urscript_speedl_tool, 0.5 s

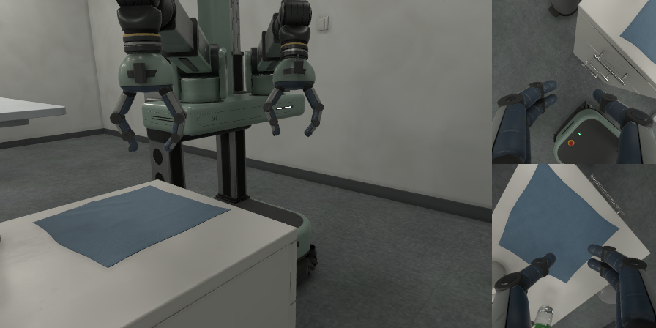R -165 119 598, 1 100 0, 100 -1 3, 46, tips 0 -36 146, 12 28 147, -12 28 147. L 99 126 748, -4 96 -27, -100 -2 7, 52, tips 0 37 146, 12 -32 147, -12 -32 147. Camera 857, -1 26 96, 100 2 0

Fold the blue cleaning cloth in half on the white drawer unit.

speedl(in_tool([-0.053, -0.066, 0.042, -0.01, -0.01, 0.58]), a=5) # right
rq_move(195) # right
set_thumb([0.000, 0.010, -0.001]) # right
set_index([0.000, -0.006, -0.001]) # right
set_middle([0.000, -0.006, -0.001]) # right
speedl(in_tool([0.068, 0.194, 0.080, -0.08, 0.14, 0.55]), a=5) # left
rq_move(166) # left
set_thumb([0.000, -0.006, -0.001]) # left
set_index([0.000, -0.002, 0.000]) # left
set_middle([0.000, -0.002, 0.000]) # left
